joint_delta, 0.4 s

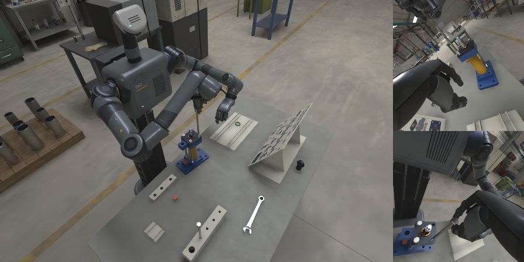R joints 69 31 -46 112 117 -91 -44, 349 77 1175, -8 -3 -100, -78 63 5, 3, tips 16 33 123, 25 60 124, 6 45 64, -14 43 56. L joints -22 53 11 128 102 -75 -65, 360 256 976, 5 -27 -96, -15 95 -27, 14, tips 16 -25 123, 25 -67 125, 6 -44 75, -13 -40 67. Torso joints 757. Base. Camera 884 -540 1839, -48 53 -70, 78 63 -6

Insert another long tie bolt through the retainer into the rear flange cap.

R494500495503494503497497t503510497i499489496m500500500r500500500 L500500500500500500500501t500500500i500500500m500499500r500500500 B500500500
